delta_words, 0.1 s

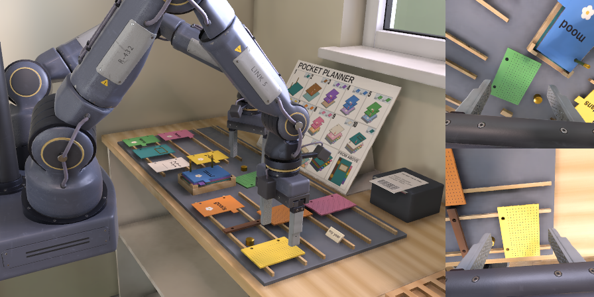R 114 483 853, 0 100 0, 48 0 -87, 83. L 72 473 1215, 0 100 1, -84 -1 54, 83. Base. Camera 552, 0 35 94, 100 -1 0

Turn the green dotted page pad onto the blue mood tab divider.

R right 0 tipaway 0 L right 7 down 8 away 2 cw 10 B500500500
